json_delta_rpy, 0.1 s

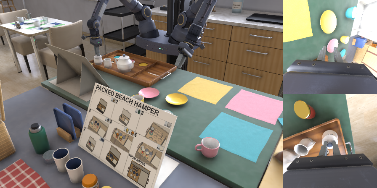R 483 -318 93, 0 0 -100, -26 -97 0, 16. L 461 378 166, 64 -8 -77, 76 -10 64, 25. Base. Camera 1545 1008 711, -66 -56 -51, -63 77 -3

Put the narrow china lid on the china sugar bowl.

{"right": {"position": {"x": -0.2, "y": 0.1, "z": -1.8}, "grip": 0.00}}
